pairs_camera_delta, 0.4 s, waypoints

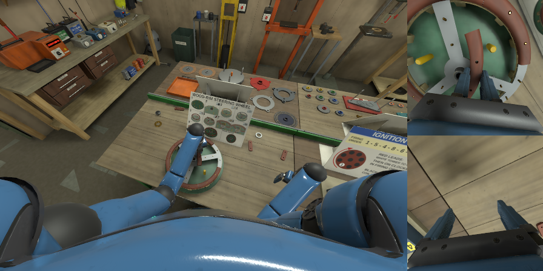R 434 267 720, 0 55 83, -84 -45 30, 94. L -35 99 832, -1 55 84, 93 -29 20, 25. Base. Camera 848, 0 -55 -83

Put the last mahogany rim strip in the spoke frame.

R: position x=-1 y=+0 z=+0 | L: position x=+100 y=+0 z=+0 rotation rx=+0.0 ry=+4.0 rz=+5.8 grip=-25 | base forward=+0 left=+0 turn_left=+0.0
